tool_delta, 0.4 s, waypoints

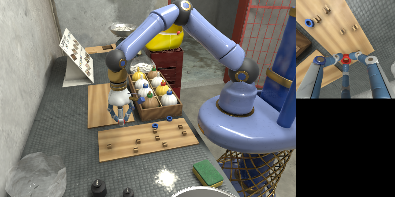R -110 516 660, 0 100 0, -81 0 -58, 20, tips 0 -16 146, 16 9 146, -16 10 146. Base. Camera 632, -1 53 85, 100 1 0

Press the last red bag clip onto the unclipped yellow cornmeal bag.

R392404457501500507485t500511495i487493493m514492493 B500500500
